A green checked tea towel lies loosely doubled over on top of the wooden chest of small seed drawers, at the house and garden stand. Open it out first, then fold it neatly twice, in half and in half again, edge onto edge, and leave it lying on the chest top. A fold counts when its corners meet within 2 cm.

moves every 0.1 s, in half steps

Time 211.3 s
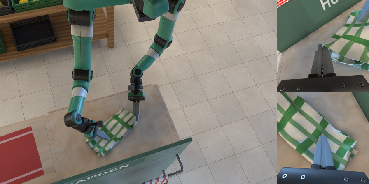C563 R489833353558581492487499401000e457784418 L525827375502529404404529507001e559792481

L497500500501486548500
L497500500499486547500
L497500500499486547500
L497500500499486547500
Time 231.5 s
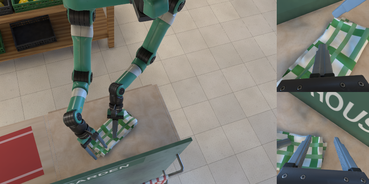C563 R482822332546581463437500422061e457782413 L497833354498569428400500502000e534782448

hold
hold
R495500506500500500493
R489502517500500500474
R479504534500502500500
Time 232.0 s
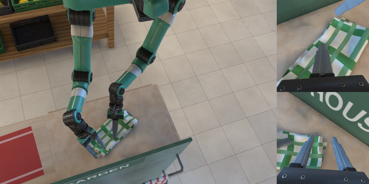C563 R482822332546581463437500423040e457782414 L497833354498569428400500502000e534782448

R471504548500504500483
R463504558
R461506558500504500500
R468506548
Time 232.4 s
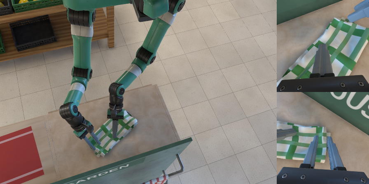C563 R476822341545581462435500424023e456786422 L497833354498569428400500502000e534782448

R476504535
R488502519500502500500
hold
hold
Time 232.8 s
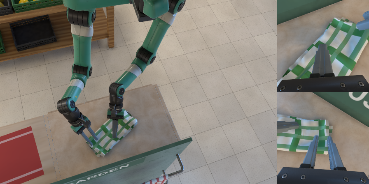C563 R473823345544581461434500425023e455788426 L497833354498569428400500502000e534782448

hold
R492504507502500501496
R486510515502500501492
R480518520
R480524520
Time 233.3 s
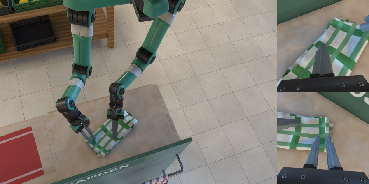C563 R471824347544581462434500425015e455788428 L497833354498569428400500502000e534782448

R483526515
R490526510
R494524505
R494520505
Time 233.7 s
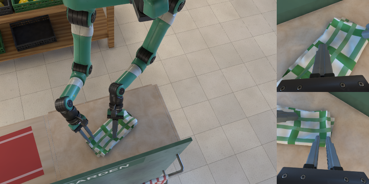C563 R469828349544581462434500425015e455789430 L497833354498569428400500502000e534782448

R491514508
R487510510
R486508512
R485506513
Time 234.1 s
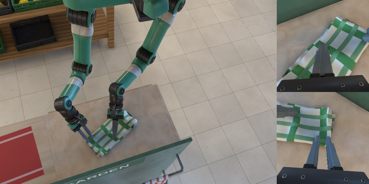C563 R467830351544581462434500425015e454789431 L497833354498569428400500502000e534782448

R487504513
R489504511
hold
R495502504
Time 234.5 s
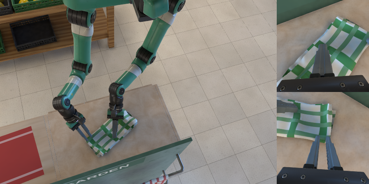C563 R466831352544581462434500425015e454790433 L497833354498569428400500502000e534782448

hold
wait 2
R500502503
R499504504498500499500
R496508505
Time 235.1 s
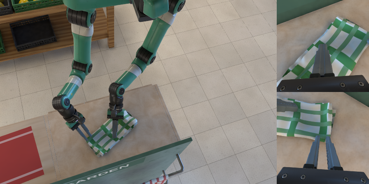C563 R465831353544581462434500425015e454790433 L497833354498569428400500502000e534782448

R496510505
R498510503
R499510502
hold
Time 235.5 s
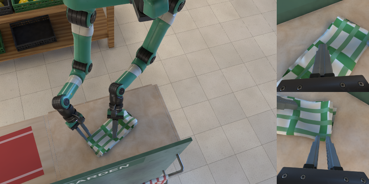C563 R465833353544581461434500425015e454790434 L497833354498569428400500502000e534782448

R500502500
R500492500
R503478500500500500508
R509460492
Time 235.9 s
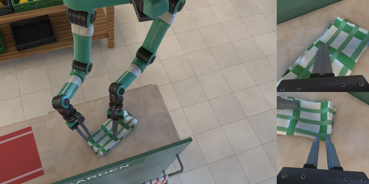C563 R465832353544581461434500425015e454790434 L497833354498569428400500502000e534782448

R518448483500500500520
R525448471
R530456460500500500509
R530470458
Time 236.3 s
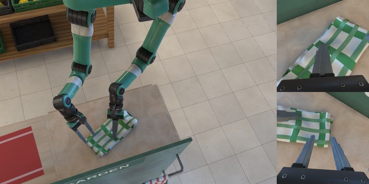C563 R468824349544581461434500425044e454789429 L497833354498569428400500502000e534782448

R526482462
R518492473
hold
hold
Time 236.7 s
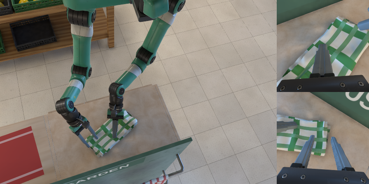C563 R472822344544581461434500425044e455787425 L497833354498569428400500502000e534782448

hold
hold
R492512514500498500486
R483526525501498498474
R476538535
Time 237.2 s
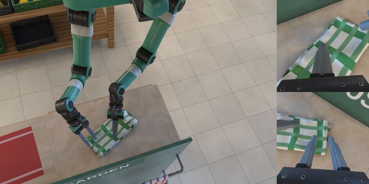C563 R471823345545581461435500424026e454788426 L497833354498569428400500502000e534782448

R475542536502500501490
R480542530
R487536520
R493528512500500500500
